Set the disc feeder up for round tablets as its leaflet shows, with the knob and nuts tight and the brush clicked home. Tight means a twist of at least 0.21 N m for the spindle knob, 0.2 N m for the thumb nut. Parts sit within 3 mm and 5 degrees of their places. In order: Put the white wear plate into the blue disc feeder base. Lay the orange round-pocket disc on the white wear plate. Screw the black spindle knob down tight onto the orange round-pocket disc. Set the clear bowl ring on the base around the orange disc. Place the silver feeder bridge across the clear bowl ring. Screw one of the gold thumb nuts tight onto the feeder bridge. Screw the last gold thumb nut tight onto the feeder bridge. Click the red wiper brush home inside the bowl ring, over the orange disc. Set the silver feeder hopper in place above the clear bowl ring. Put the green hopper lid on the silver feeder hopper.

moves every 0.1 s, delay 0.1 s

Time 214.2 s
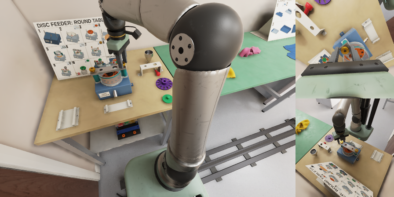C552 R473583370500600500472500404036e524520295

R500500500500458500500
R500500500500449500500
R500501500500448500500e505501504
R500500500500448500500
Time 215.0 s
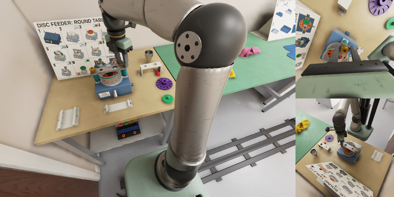C552 R472583370500600500591500459036e526520297

R500500499500448499500
R500500500500448499500e507502505
R500500500500448500500
R501500501500448500500
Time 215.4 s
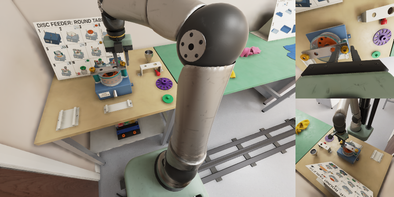C552 R472583369500600500593500536036e529521299

R499500500500448500500
R500500500500448500500
R500500500500448500500e508502507
R500500500500448500500
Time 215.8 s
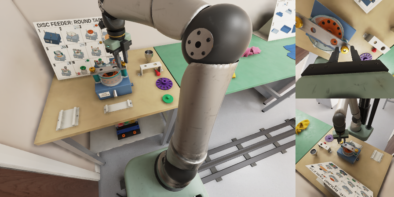C552 R472582370500600500539500592036e531521301

R501500500500448500500
R500500499500448499500
R500501500500448499500e511505512
R500500500500448500500
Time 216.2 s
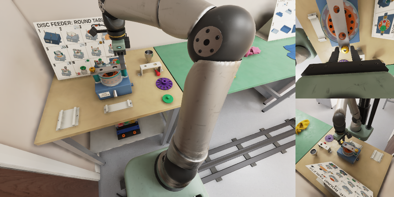C552 R473583369500600500462500592036e535523304

R500500500500448500500
R499500500500448500500
R500500501500448500500
R500500500500448500500e516512519
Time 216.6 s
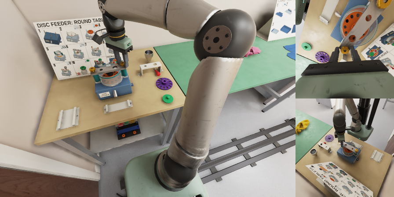C552 R472583370500600500407500537036e541526310

R500500500500452500500
R501500501500471500500
R500500500500490500500
hold
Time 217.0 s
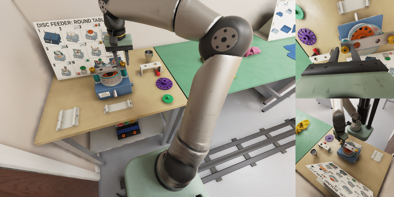C552 R473582370500600501402500482036e545529315

hold
R500500500500500500464
hold
hold
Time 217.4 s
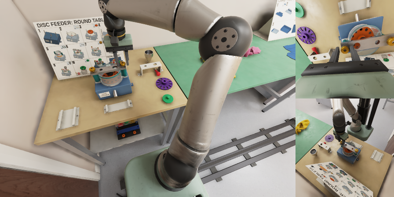C552 R472583370500600500402500481025e545529316

hold
R501500500500504500500
R501500500500523500500
R501500500499542500500
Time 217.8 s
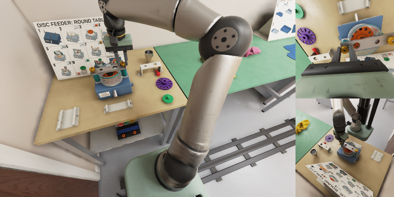C552 R472583370500600500400500495024e544528314

R501500500500551500500
R501500500500553500500
R501500500500553499500
R501500500500553499500
